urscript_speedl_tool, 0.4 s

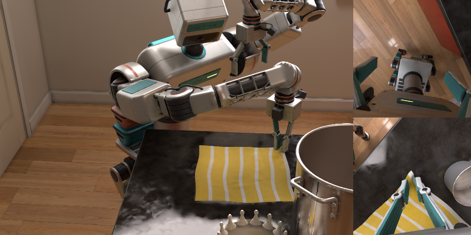R 320 1053 1597, 1 100 0, 78 0 -63, 16. L 242 900 1890, 0 100 0, -79 0 -62, 144. Camera 1072, -2 50 86, 100 3 0

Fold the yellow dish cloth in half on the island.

speedl(in_tool([-0.001, -0.019, 0.002, 0.01, -0.01, 0.00]), a=5) # right
rq_move(249) # right
speedl(in_tool([0.000, 0.000, 0.000, 0.00, 0.00, 0.00]), a=5) # left
rq_move(0) # left
